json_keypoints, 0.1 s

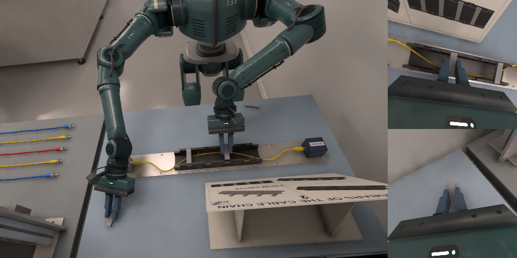R 761 -388 16, 77 -22 -60, -28 -96 -1, 15. L 591 -10 62, 51 0 -86, 0 -100 0, 15. Base. Camera 925 -85 673, -58 -4 -82, 5 100 -8
{"right": {"points": [668.9, -361.9, 88.2, 766.1, -371.1, 16.3, 756.5, -404.6, 16.0]}, "left": {"points": [530.1, -9.9, 165.6, 591.1, -27.0, 62.2, 590.9, 7.8, 62.2]}, "base": [0.0, 0.0, 0.000]}

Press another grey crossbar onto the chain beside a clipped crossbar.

{"right": {"points": [669.0, -361.9, 88.1, 764.1, -378.3, 16.1, 758.5, -397.6, 15.9]}, "left": {"points": [530.1, -9.8, 162.6, 591.0, -19.6, 59.2, 590.9, 0.4, 59.2]}}
